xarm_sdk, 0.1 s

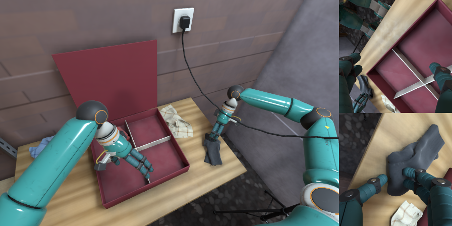R 494 -280 771, -21 39 -90, -43 79 44, 27, tips 0 -23 146, 12 21 146, -12 21 146. L 486 144 906, -31 -22 -93, 76 54 -38, 120, tips 0 70 145, 12 -68 146, -12 -68 146. Base. Camera 252 190 1447, 53 -39 -75, -51 -85 8
right.set_servo_cartesian([494.5, -280.3, 770.9, 153.7, 0.0, -151.6])
right.set_gripper_position(181)
right.move_thumb(0.0, -22.9, 145.7)
right.move_index(11.5, 21.2, 146.4)
right.move_middle(-11.5, 20.8, 146.5)
left.set_servo_cartesian([486.0, 143.7, 906.0, -157.9, -0.2, 125.3])
left.set_gripper_position(810)
left.move_thumb(0.0, 69.6, 145.3)
left.move_index(11.5, -67.7, 146.5)
left.move_middle(-11.5, -67.5, 146.5)
base.move(0.0, 0.0, 0.0)

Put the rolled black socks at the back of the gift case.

right.set_servo_cartesian([494.3, -282.0, 779.5, 158.9, 0.1, -150.1])
right.set_gripper_position(211)
right.move_thumb(0.0, -24.4, 145.9)
right.move_index(11.5, 24.2, 146.4)
right.move_middle(-11.5, 23.2, 146.8)
left.set_gripper_position(808)
left.move_thumb(0.0, 69.2, 144.9)
left.move_index(11.5, -67.4, 146.8)
left.move_middle(-11.5, -67.1, 147.0)
